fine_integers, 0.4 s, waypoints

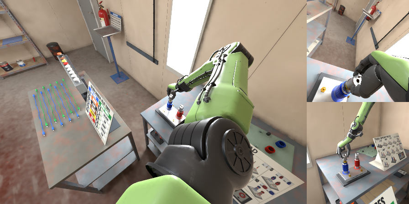R 361 -612 1016, 0 0 -100, 87 -49 0, 22, tips 15 26 125, 24 63 125, 7 64 125, -10 43 56. Base. Head -52 50. Camera 97 -61 1661, 40 -51 -77, -79 -61 0
36085,-61239,101634,-27119,-15849,23,2222,1544,2619,12454,2400,6329,12511,689,6353,12549,-987,4312,5609,0,0,0,-9089,8727

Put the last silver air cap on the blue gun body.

36185,-61295,100449,-27118,-15844,26,758,1643,3630,12246,2321,5880,12448,669,5879,12371,-984,4267,5647,3,0,-1,-9086,8731
